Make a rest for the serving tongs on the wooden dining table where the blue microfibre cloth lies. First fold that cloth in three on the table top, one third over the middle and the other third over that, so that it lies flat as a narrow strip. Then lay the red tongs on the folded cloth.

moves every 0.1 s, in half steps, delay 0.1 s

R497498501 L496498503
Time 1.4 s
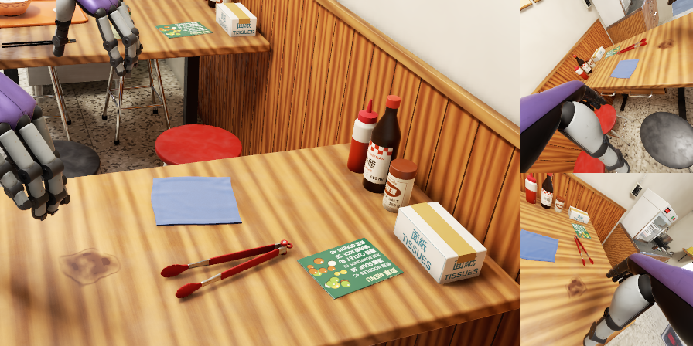C532 R407657488500600500592500461168t526482716i537682718m507683719r478684713l451681680e294620417 L404666651500600501408499539168t526518716i537318718m507317719r478316713l451319680e310649754

Li499500500m500503500
Li496500500m500534497r500518502l500504502
Li493500499m501577474r501572489l503539511
Li492500499m503594433r503603448l510593492
Li494499499m503568425r504588407l513606444
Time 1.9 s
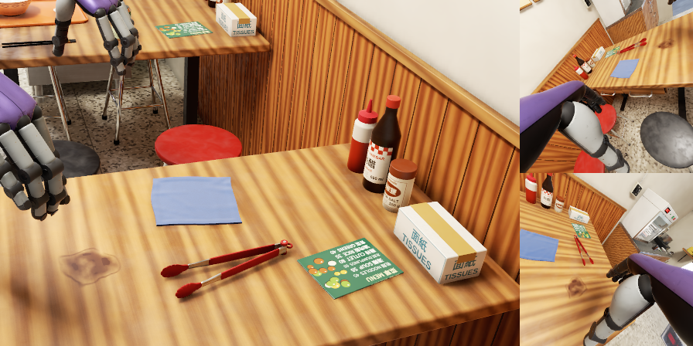C532 R407657488500600500592500461168t526482716i537682718m507683719r478684713l451681680e294620417 L404666651500600501408499539155t526519716i533318718m507356714r478343714l452330685e310648754

Lm503528447r504540419l509568421
Ll502519437
Lm501502489l500499476
Lm500500492r500500497l500497492
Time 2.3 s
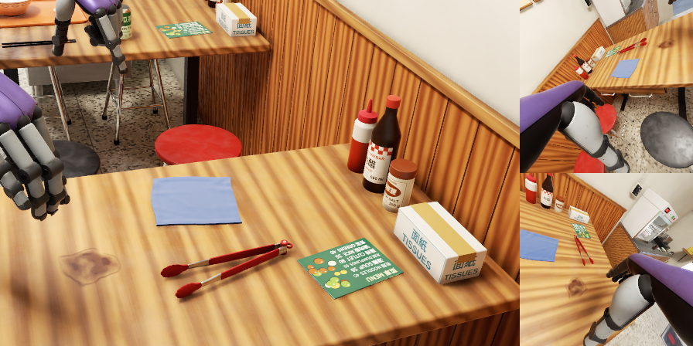C532 R407657488500600500592500461168t526482716i537682718m507683719r478684713l451681680e294620417 L404666651500600501408499539122t526519716i527317717m511423638r482430619l462434615e310648754

Lr500500498l501499495
Ll501500497
Ll501500498
hold
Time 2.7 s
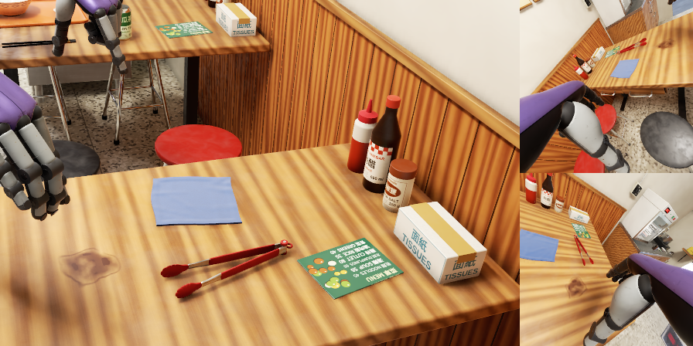C532 R407657488500600500592500461168t526482716i537682718m507683719r478684713l451681680e294620417 L404666651500600501408499539122t526519716i527317717m511423630r483430616l463432605e310648754

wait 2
L514502487500498500500t500495501i499512502
L533504470500494500500t500488501i499519502
L550506459501492498500t500488501i500517501e598484476
L557504451497490496500t500487500i500513500e595492464
